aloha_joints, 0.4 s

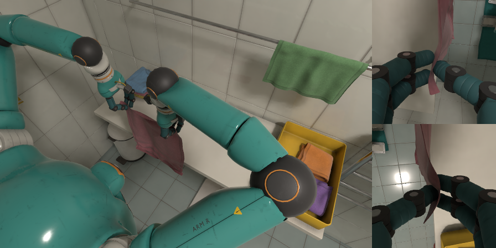R joints 127 63 -80 118 -67 82 -101, 382 -77 1127, 17 9 -98, 98 6 17, 0, tips 0 -5 142, 12 6 145, -12 7 145. L joints 137 72 -91 124 -64 78 -99, 371 123 1128, 18 -6 -98, -98 -6 -18, 0, tips 0 7 144, 12 -8 146, -12 -8 145. Torso joints 464. Base. Camera 94 -349 1667, 48 37 -79, 58 -81 -2
[2.384, 1.250, -1.593, 2.162, -1.116, 1.366, -1.729, 0.00, 0.000, 0.007, 0.144, 0.012, -0.008, 0.146, -0.012, -0.008, 0.145, 2.225, 1.103, -1.396, 2.064, -1.167, 1.434, -1.765, 0.00, 0.000, -0.005, 0.142, 0.012, 0.006, 0.145, -0.012, 0.007, 0.145, 0.464, 0.000, 0.000, 0.000]

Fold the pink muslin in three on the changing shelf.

[2.352, 1.240, -1.605, 2.147, -1.149, 1.348, -1.742, 0.00, 0.000, -0.004, 0.139, 0.012, 0.002, 0.142, -0.012, 0.001, 0.142, 2.199, 1.091, -1.408, 2.046, -1.197, 1.421, -1.781, 0.00, 0.000, 0.003, 0.139, 0.012, -0.001, 0.142, -0.012, -0.001, 0.142, 0.464, 0.000, 0.000, 0.000]
